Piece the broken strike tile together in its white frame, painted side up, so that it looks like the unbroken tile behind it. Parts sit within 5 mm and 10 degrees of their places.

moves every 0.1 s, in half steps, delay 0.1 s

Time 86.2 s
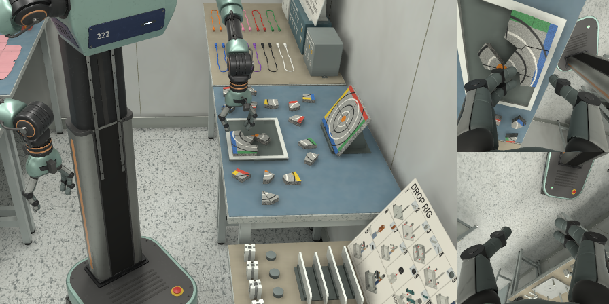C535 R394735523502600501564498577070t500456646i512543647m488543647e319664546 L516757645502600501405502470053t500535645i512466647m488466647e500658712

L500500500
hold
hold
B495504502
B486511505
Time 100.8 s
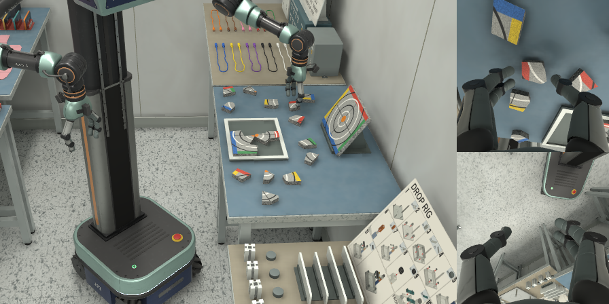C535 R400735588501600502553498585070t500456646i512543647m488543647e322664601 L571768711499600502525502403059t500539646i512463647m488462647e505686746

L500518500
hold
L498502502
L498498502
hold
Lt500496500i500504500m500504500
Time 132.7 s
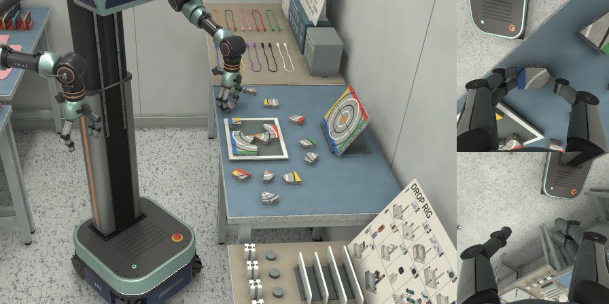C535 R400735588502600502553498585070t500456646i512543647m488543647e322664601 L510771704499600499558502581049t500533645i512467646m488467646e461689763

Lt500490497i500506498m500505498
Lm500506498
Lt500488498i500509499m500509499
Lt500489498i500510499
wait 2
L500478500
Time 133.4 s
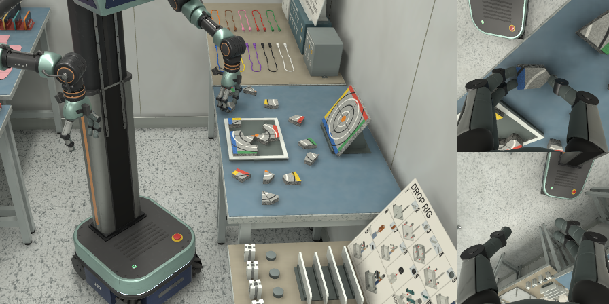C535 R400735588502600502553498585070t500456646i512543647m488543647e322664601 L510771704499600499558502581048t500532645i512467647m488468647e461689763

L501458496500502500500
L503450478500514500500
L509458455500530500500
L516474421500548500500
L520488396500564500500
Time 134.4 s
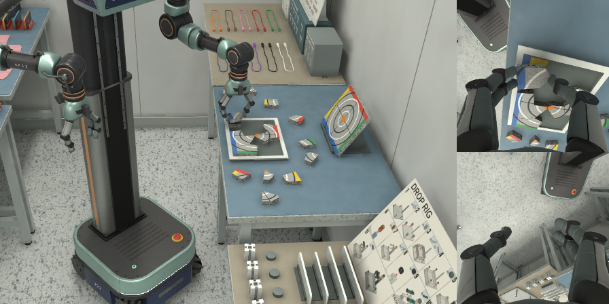C535 R400736587502600502553498585070t500456646i512543647m488543647e322664601 L515762670498600500598502522048t500532645i512467647m488468647e458702727

L505508468498522500500
L502504486498510498500
L500500498
hold
hold
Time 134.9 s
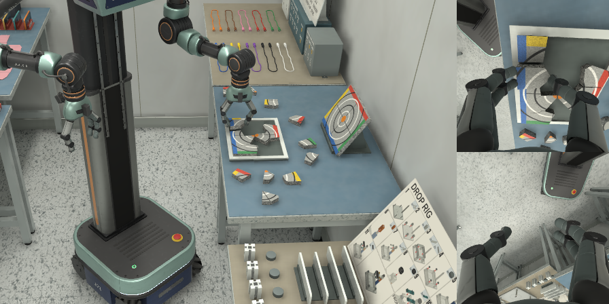C535 R400736588502600502553498585070t500456646i512543647m488543647e322664601 L516764663499600501600501508048t500532645i512467647m488468647e459702717

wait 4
L500500502
L502502502
L502504502
L502504502
L500504502500502500500
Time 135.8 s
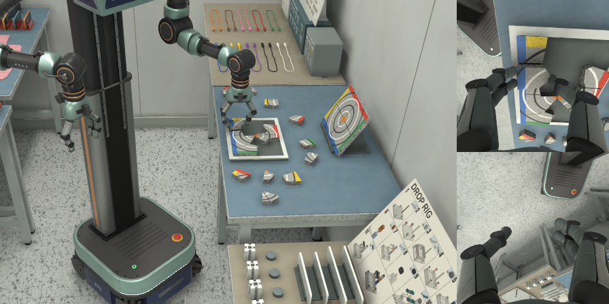C535 R400736588502600502553498585070t500456646i512543647m488543647e322664601 L516764664499600500600501508048t500532645i512467647m488468647e459702717

L500504502
L500506502
L500508502
L500510502
L500510502
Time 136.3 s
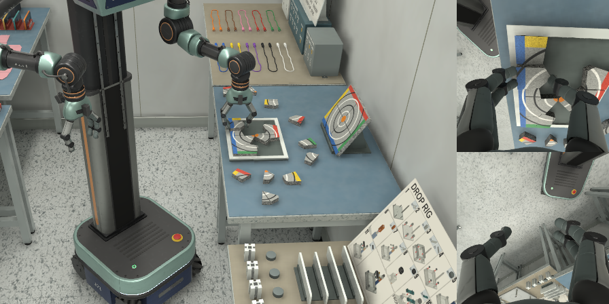C535 R400736588502600502553498585070t500456646i512543647m488543647e322664601 L516766664499600501600501507048t500532645i512467647m488468647e459702717

L500508502
L497502504
L495500503
L497502504
L500504502
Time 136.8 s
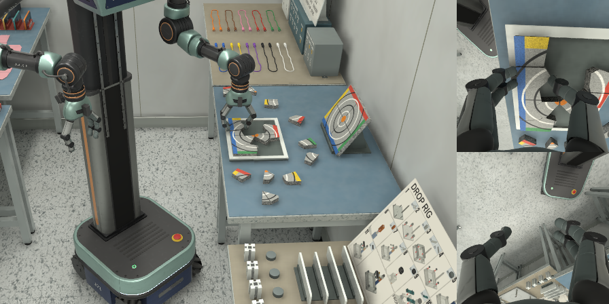C535 R400736588501600502553498585070t500456646i512543647m488543647e322664601 L516768664499600501600501507048t500532645i512467647m488468647e459702717

hold
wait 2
Lt500495499i500505499m500504499
L500498502t500501500i500501500m500501500
Lt500501500i500498500m500498500
L500496502t500502500i500497500m500497500
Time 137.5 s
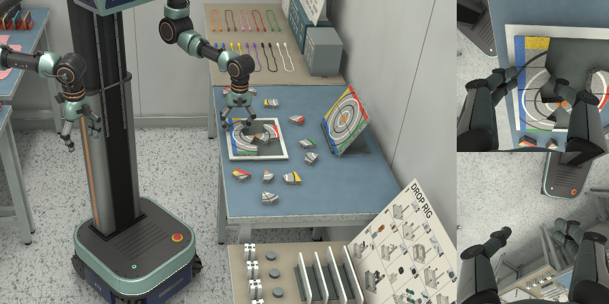C535 R400736588502600502553498585070t500456646i512543647m488543647e322664601 L516769664499600501600501507050t500534645i512467647m488467647e459702717

L498484502t500503500i500496500m500496500
L499474504500496500500t500507500i500493500m500493500
L506472515500478500500i500495500
L516476529500456500500m500496500
L528486545500430500500
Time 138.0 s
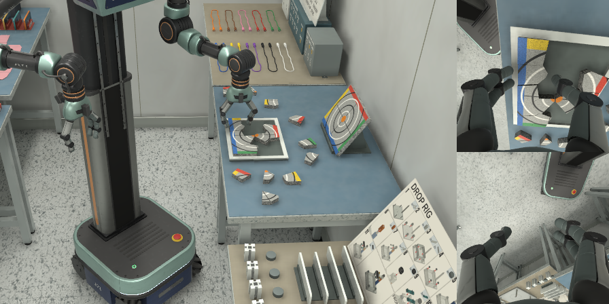C535 R400736587502600502553498585070t500456646i512543647m488543647e322664601 L517763666499600500597501523064t500541645i512460647m488460647e460702720

L534494556498412500500
L537498562498400500500
L537500562500398502500
L538500560500398502500
L538498560500396500500
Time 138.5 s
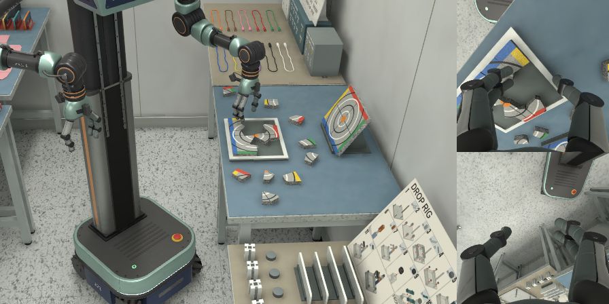C535 R400735588502600502553498585070t500456646i512543647m488543647e322664601 L526763679499600499555501583064t500541645i512460647m488460647e469701734

L537498562500396498500
L537500562500396500500
L537500562498396500500
L536500560498398500500
L538498560500396500500
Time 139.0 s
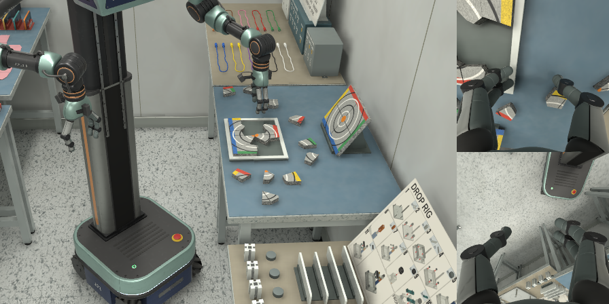C535 R400735588502600502553498585070t500456646i512543647m488543647e322664601 L536763694500600498466502594064t500541645i512460647m488460647e481694751

L536498560500398500500
L536498560500398498500
L536500560500398498500
L532504553500408500500
L526508544500426500500
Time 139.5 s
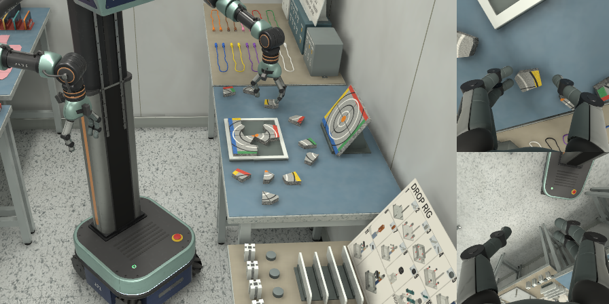C535 R400735588502600502553498585070t500456646i512543647m488543647e322664601 L546763709502600500405502532064t500541645i512460647m488460647e491684763

L518510531500446500500
L509510520500466500500
L505504509500484500500
hold
L500498500500500498500
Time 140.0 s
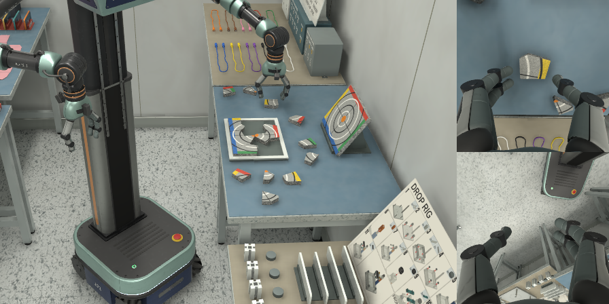C535 R400735588501600502553498585070t500456646i512543647m488543647e322664601 L550765715501600500400501497064t500541645i512460647m488460647e494680766

hold
hold
hold
hold
hold
L498498500
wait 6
L498516502
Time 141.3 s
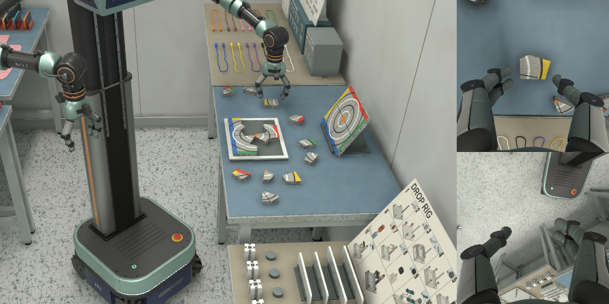C535 R400735588501600502553498585070t500456646i512543647m488543647e322664601 L550765715502600500400502497064t500541645i512460647m488460647e494680766

L496530501
L496530499
L498518500500500500500
hold
L500502500
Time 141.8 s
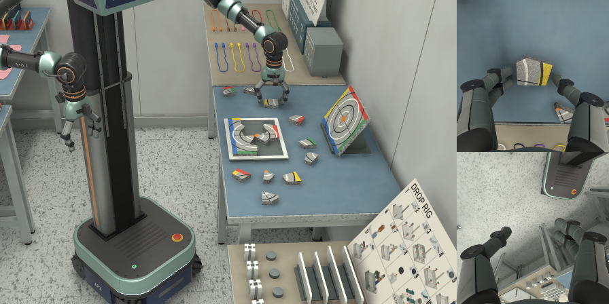C535 R400735588501600502553498585070t500456646i512543647m488543647e322664601 L549771715502600500400502497064t500541645i512460647m488460647e492684762

hold
hold
Lt500496500i500504500m500504500
Lt500488500i500512500m500512500
Lt500488500i500512500m500512500
Lt500498500i500501500m500501500
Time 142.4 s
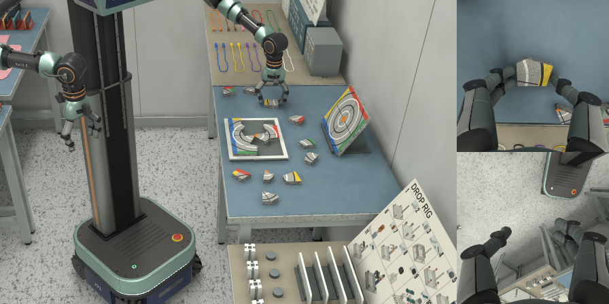C535 R400735588501600502553498585070t500456646i512543647m488543647e322664601 L550771715502600500400502497049t500533646i512468647m488468647e492684762

L498498502t500496499i500503499m500503499
Lt500491497i500506498m500506498
Lt500489497i500509498m500509498
Lt500490498
Lt500489498i500509499m500509499
hold
